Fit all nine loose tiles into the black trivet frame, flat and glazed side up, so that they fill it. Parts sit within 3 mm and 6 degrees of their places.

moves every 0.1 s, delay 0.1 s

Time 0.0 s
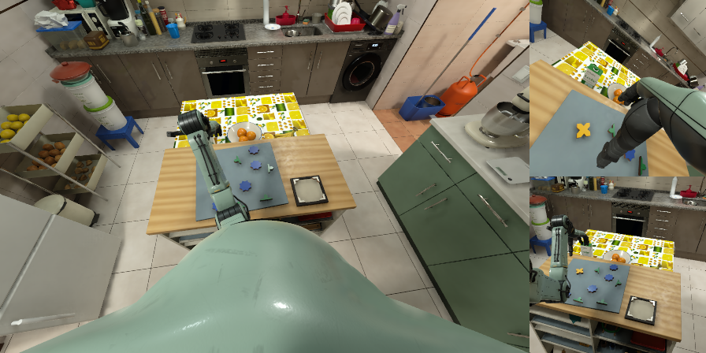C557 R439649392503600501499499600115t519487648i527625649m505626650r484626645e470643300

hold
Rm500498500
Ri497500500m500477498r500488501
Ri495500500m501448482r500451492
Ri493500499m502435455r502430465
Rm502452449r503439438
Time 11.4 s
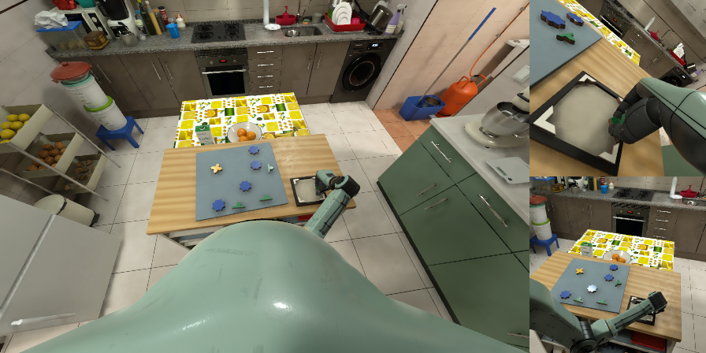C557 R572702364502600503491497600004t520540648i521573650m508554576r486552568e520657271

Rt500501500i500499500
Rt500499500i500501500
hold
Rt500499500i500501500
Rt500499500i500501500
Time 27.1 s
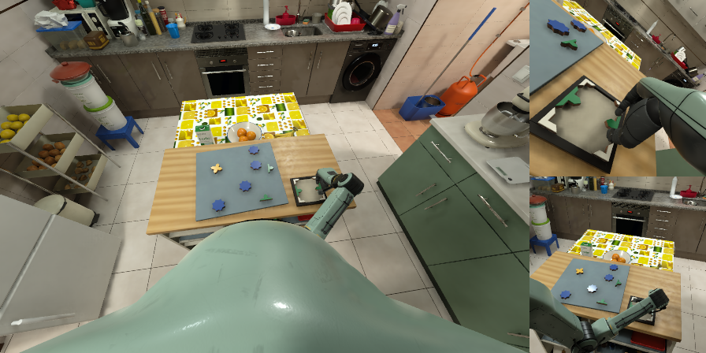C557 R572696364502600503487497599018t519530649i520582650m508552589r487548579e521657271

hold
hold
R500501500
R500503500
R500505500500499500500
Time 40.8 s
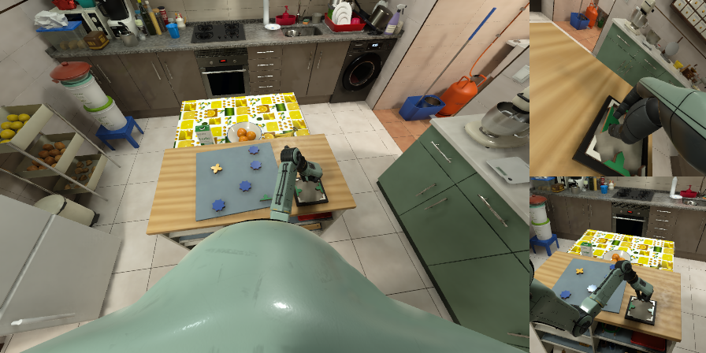C557 R555696372502600498599498514005t519539649i521572651m508554576r487551568e506655284

hold
hold
R500500500
R501501500500502500500t503513496r500501499
R501503500500504500500
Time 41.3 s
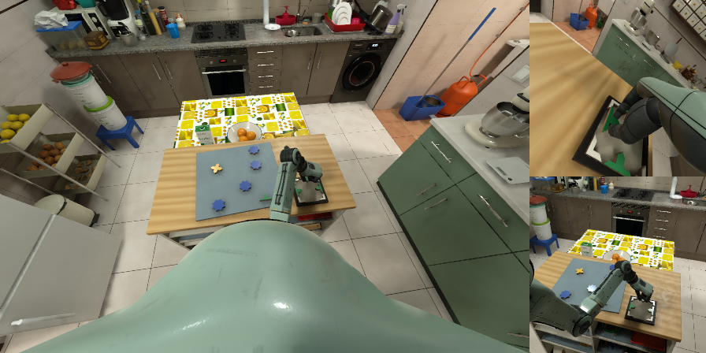C557 R555696372503600498599497514005t519539649i521572651m508554576r487551568e505655284

R500504500
R500504500
R500505500
R500506500
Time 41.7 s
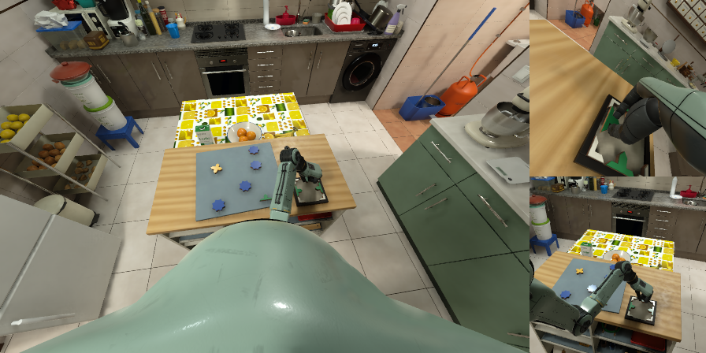C557 R555698372503600498599497510005t520539648i521572651m508554576r487552567e506655285

R499506500
R499505501
R500504502
R500504502
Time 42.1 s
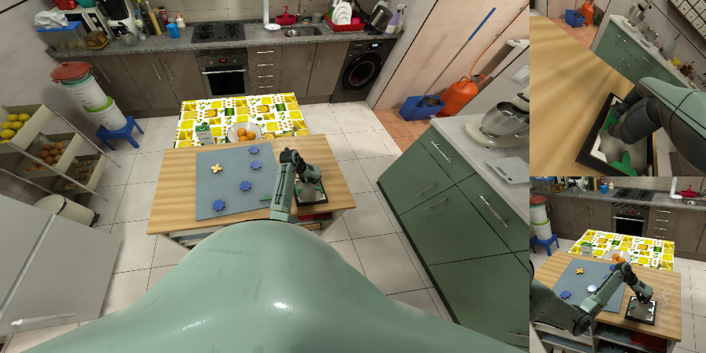C557 R555700372503600498599497510005t520539648i521572651m508554576r487552567e505655284

R500503500
R500502500
hold
hold
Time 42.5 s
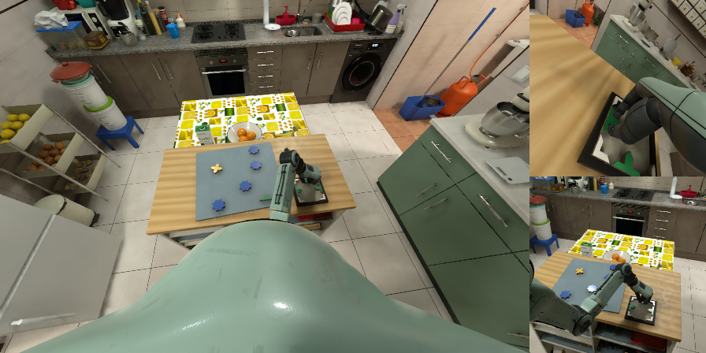C557 R555702372503600498599497511005t520538649i521571651m508554576r487552567e506655285

Rt502510498i502490497
Rt501503499i501497499
Rt500499500i500501500
hold
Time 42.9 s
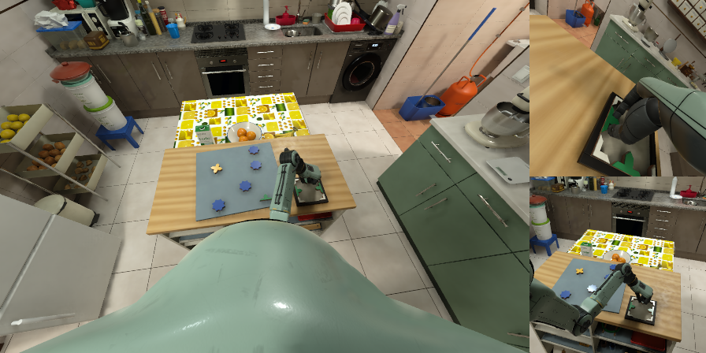C557 R555702372503600498599497510007t520537649i522572651m508554576r487552567e506655285

Rt500499500i499501500
hold
Rt500497500i499503500
Rt500493500i499509499m500499503r500498503
Ri499508499m500500505r500497507
Rt500497500i499505500m500499509r500497509
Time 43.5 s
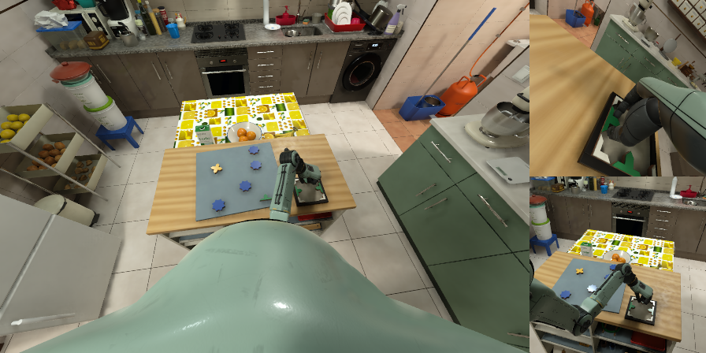C557 R555702372503600498599497510015t519532649i520578650m508553577r487551569e506655285

Rt500501500i500501500m500499508r500498508
Ri500499500m500501505r500500505
Rm500500503r500500503
Ri500499500m500500503r500500502
